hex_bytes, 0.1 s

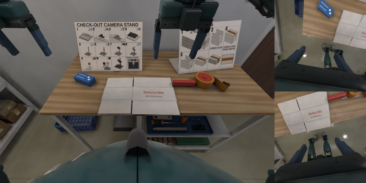R 106 170 298, 0 100 0, 100 0 0, 95. L -330 178 328, 0 100 0, 100 0 -4, 96. Base. Head 0 48. Camera 1352, 0 74 67, 100 0 0

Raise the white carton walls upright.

8328368818008008007FF82B82C8768047FB8A9749800800800800800
